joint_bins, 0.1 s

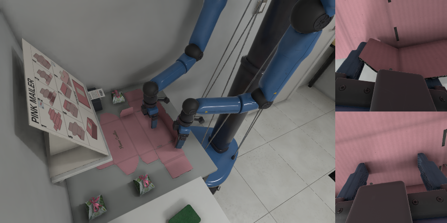R joints -20 13 71 0 -84 20, 481 -66 15, 0 0 -100, 1 -100 0, 93. L joints -19 -7 97 -4 -81 -3, 409 118 31, 17 2 -99, -37 -92 -8, 85. Torso joints 788. Base. Camera 772 573 875, -35 -57 -75, -89 45 8

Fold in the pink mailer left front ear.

127 127 135 127 123 128 254 129 125 131 126 127 139 217 128 128 128 128
